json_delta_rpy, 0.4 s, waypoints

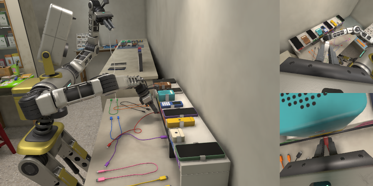R 549 129 64, 47 1 -88, 3 -100 0, 15. L 315 330 534, 51 -57 -65, -75 -67 -1, 15. Base. Camera 472 -953 610, -1 93 -37, 100 -1 -6

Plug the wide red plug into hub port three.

{"right": {"position": {"x": 8.7, "y": 0.5, "z": -0.1}, "rotation": {"roll": 0.2, "pitch": -1.0, "yaw": 0.0}, "grip": 0.00}, "left": {"position": {"x": 1.4, "y": 0.2, "z": -0.2}, "rotation": {"roll": 0.0, "pitch": 0.1, "yaw": 0.0}, "grip": 0.00}}
